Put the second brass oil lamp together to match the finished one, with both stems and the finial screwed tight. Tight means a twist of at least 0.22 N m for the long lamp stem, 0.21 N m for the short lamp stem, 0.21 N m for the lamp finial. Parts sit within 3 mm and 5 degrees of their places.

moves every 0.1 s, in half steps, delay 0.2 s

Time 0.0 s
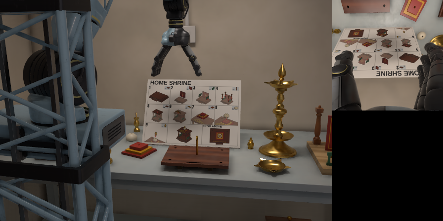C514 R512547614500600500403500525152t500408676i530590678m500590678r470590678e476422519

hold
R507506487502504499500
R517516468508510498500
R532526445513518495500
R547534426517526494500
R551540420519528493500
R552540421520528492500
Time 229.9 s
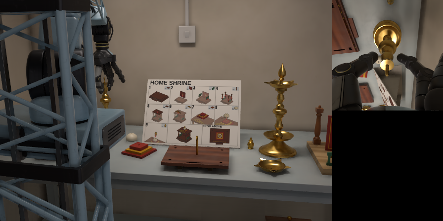C514 R429569653500600500518500598043t500466676i530622659m500532678r470625657e428440554

R500500500498402501500
R502500499498402501500
R500500500500402500500
R500500500500402500500
R500498500500402500500
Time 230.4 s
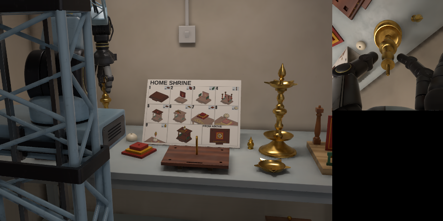C514 R429569653501600500434500575043t500466676i530622659m500532678r470625657e438440554

R500500500498402501500
R500500500498402501500
R500500500501402502500
R501500502501402502500
R502500499500402500500
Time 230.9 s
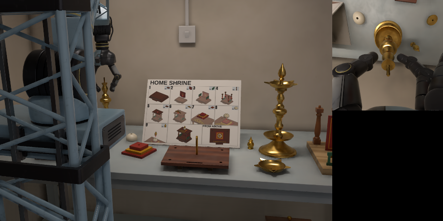C514 R429569653500600500400500495043t500466676i530622659m500532678r470625657e449442555

R502500499500402500500
R502500499500402500500
R502500499500402500500
R498500501500402500500
R498500501500402500500
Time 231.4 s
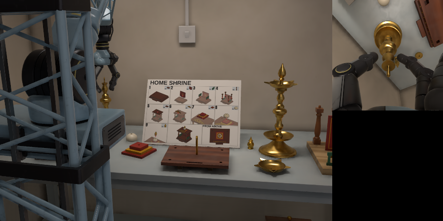C514 R429569653500600500441500419043t500466676i530622659m500532678r470625657e459445556

R499500498500402500500
R502500499500416500500
R500502500498436501500
R498502501498464501500
R500500500501486502500
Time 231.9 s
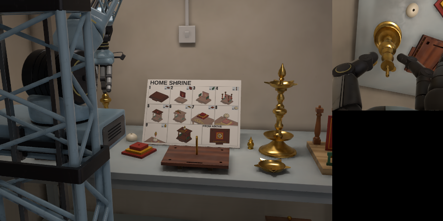C514 R429569654500600500516500401043t500466676i530622659m500532678r470625657e468449557

hold
hold
Rt500501500i500502498m500498500
Rt500505500m500495500
Rm500495500
Rt500505500i500503497m500495500
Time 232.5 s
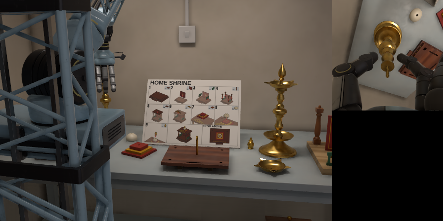C514 R429569654500600500522500403042t500466676i530622660m500531678r470625657e469450557

Rt500505500m500495500
Rt500505500m500495500
Rt500505500m500495500
Rt500501500m500495500
Rt500502499m500496498
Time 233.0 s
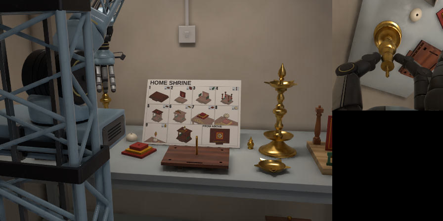C514 R429569654500600500522500402027t500474676i530621661m500524678r470625657e469450557

Rt500505498i500501499m500491496r500495504
Rt500509497i500497502m500486495r500493506
Rt500510497i500494505m500486495r500492506
Ri500494505m500486495r500492506
Ri500495503r500492506
Ri500496503r500492505
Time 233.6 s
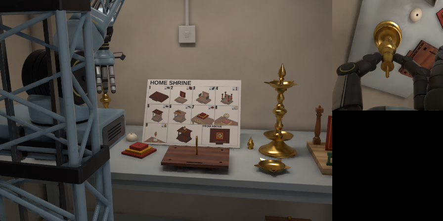C514 R429569654500600500522500402024t500475675i530613667m500522678r470616664e469450557

Ri500496503r500492505
Ri500495503r500492505
Ri500498501r500492505
Rr500492505
Ri500498501r500492504
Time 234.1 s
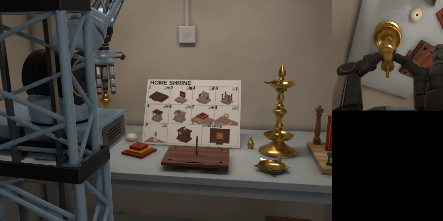C514 R429569654500600500522500402024t500475675i530606672m500522678r470604672e469450557

R500498500500502500500
R499498498500522500500i500496502r500496502
R497498499500546500500i500496502
R497498499500570500500
R498498501500588500500i500496502
